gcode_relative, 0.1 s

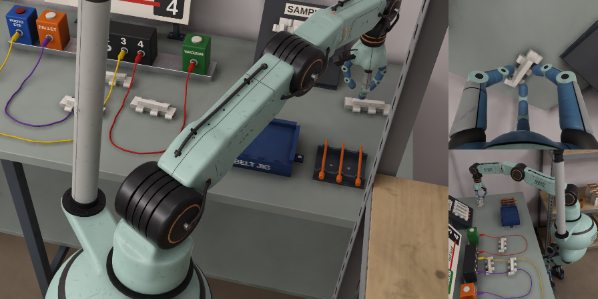R 646 221 76, 5 1 -100, 61 79 3, 36, tips 0 -26 146, 22 13 146, -23 13 147. Base. Camera -325 -636 1054, 39 60 -70, 86 -51 4

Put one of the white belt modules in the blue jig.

G91 G1 X0.0 Y0.0 Z0.0 A0.0 B0.0 C0.0 S35.4
M100 (base) 8.5 1.5 0.0
